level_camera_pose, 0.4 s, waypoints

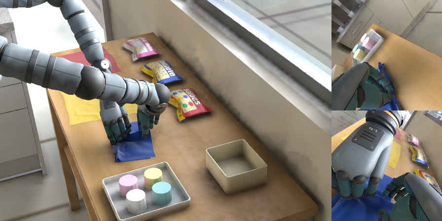R -125 913 1374, -15 99 3, -17 -5 98, 31, tips 16 28 122, 21 71 124, 4 76 124, -13 76 122, -27 78 109. L -214 924 1359, 13 99 -1, -18 3 98, 0, tips 13 -42 125, 21 -54 124, 2 -49 126, -13 -47 122, -28 -49 109. Camera 940, -3 52 85, 100 6 0
R469728593485599503483495598031t500500500i500500500m500500500r500500500l500500500 L446731590513599499482503598000t500500500i500500500m500500500r500500500l500500500

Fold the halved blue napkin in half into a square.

R464728593493600507482492598031t499497502i500499501m500495501r500495500l500494500 L446733590512599499482504598000t506466483i499513494m503511494r500499500
